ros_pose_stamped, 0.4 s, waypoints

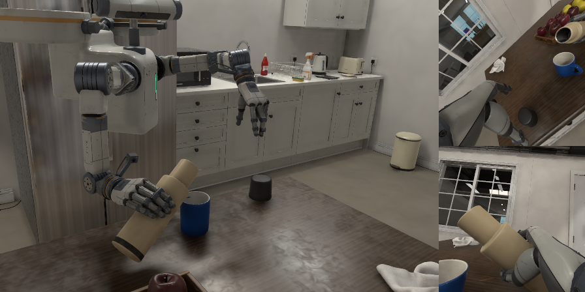R 341 -556 115, 85 -11 -51, 35 -60 72, 54, tips 16 12 124, 21 83 125, 4 81 125, -12 83 121, -27 87 108. L 486 -189 231, 0 0 -100, -62 79 0, 96, tips 15 13 123, 24 -106 124, 7 -107 125, -10 -40 66, -22 -39 60. Camera 585 -1290 539, -16 93 -32, 98 18 4
right_pose: {position: {x: 0.3414, y: -0.5559, z: 0.1151}, orientation: {x: 0.791, y: 0.361, z: 0.419, w: 0.261}}
right_gripper: {position: 0.0545}
right_thumb: {thumb_x: 0.0161, thumb_y: 0.0125, thumb_z: 0.1239}
right_index: {index_x: 0.0205, index_y: 0.0829, index_z: 0.1251}
right_middle: {middle_x: 0.0037, middle_y: 0.0810, middle_z: 0.1250}
right_ring: {ring_x: -0.0123, ring_y: 0.0829, ring_z: 0.1213}
right_little: {little_x: -0.0274, little_y: 0.0869, little_z: 0.1083}
left_pose: {position: {x: 0.4859, y: -0.1890, z: 0.2309}, orientation: {x: 0.327, y: -0.945, z: 0.000, w: 0.002}}
left_gripper: {position: 0.0960}
left_thumb: {thumb_x: 0.0152, thumb_y: 0.0129, thumb_z: 0.1228}
left_index: {index_x: 0.0242, index_y: -0.1061, index_z: 0.1242}
left_middle: {middle_x: 0.0067, middle_y: -0.1066, middle_z: 0.1255}
left_ring: {ring_x: -0.0098, ring_y: -0.0405, ring_z: 0.0663}
left_little: {little_x: -0.0215, little_y: -0.0392, little_z: 0.0595}

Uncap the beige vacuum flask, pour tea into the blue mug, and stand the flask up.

right_pose: {position: {x: 0.3398, y: -0.5593, z: 0.1093}, orientation: {x: 0.788, y: 0.383, z: 0.388, w: 0.286}}
right_gripper: {position: 0.0393}
right_thumb: {thumb_x: 0.0171, thumb_y: 0.0585, thumb_z: 0.1099}
right_index: {index_x: 0.0200, index_y: 0.0609, index_z: 0.1230}
right_middle: {middle_x: 0.0040, middle_y: 0.0701, middle_z: 0.1229}
right_ring: {ring_x: -0.0121, ring_y: 0.0756, ring_z: 0.1200}
right_little: {little_x: -0.0269, little_y: 0.0844, little_z: 0.1090}
left_pose: {position: {x: 0.4856, y: -0.1885, z: 0.2312}, orientation: {x: 0.327, y: -0.945, z: 0.000, w: 0.002}}
left_thumb: {thumb_x: 0.0151, thumb_y: 0.0131, thumb_z: 0.1229}
left_index: {index_x: 0.0241, index_y: -0.1061, index_z: 0.1243}
left_middle: {middle_x: 0.0066, middle_y: -0.1072, middle_z: 0.1253}
left_little: {little_x: -0.0213, little_y: -0.0389, little_z: 0.0593}
